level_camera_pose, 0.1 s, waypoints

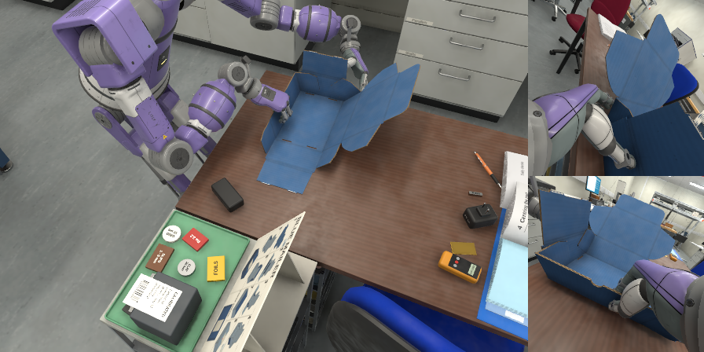R 13 988 980, 18 96 19, 93 -11 -35, 0, tips 15 38 124, 21 50 125, 4 51 124, -12 51 121. L 219 974 1076, -59 27 -76, -80 -33 50, 96, tips 16 11 122, 21 -106 124, 4 -107 125, -13 -107 122. Base. Camera 1771, -3 80 60, 100 4 0
R503747495518596519593489465000t500500500i500500500m500500500r500500500 L555743519441527424420467550096t500500500i500500500m500500500r500500500 B500500500

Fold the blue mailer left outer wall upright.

R503748495518596519593490465001t503529486i498481491m500497499r500495498 L555744519442527424420467549096t502498501r501501500
